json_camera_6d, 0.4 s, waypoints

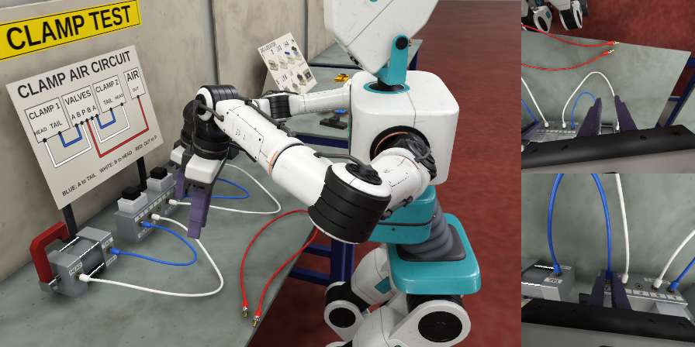R -224 55 1264, -26 79 56, -40 44 -80, 13. L -124 103 871, -20 85 48, -16 45 -88, 30. Base. Camera 677, -4 -89 -46
{"right": {"position": [-0.224, 0.055, 1.264], "rotation": [0.878, 0.434, -0.202, -0.402, 0.439, -0.803], "gripper": 0.013}, "left": {"position": [-0.124, 0.103, 0.871], "rotation": [0.966, 0.256, -0.045, -0.161, 0.454, -0.876], "gripper": 0.030}, "base": [0.000, 0.000, 0.000]}

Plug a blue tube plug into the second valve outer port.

{"right": {"position": [-0.229, 0.054, 1.267], "rotation": [0.872, 0.449, -0.194, -0.404, 0.435, -0.805], "gripper": 0.000}, "left": {"position": [-0.125, 0.103, 0.871], "rotation": [0.966, 0.254, -0.046, -0.161, 0.454, -0.876], "gripper": 0.030}, "base": [0.000, 0.000, 0.000]}
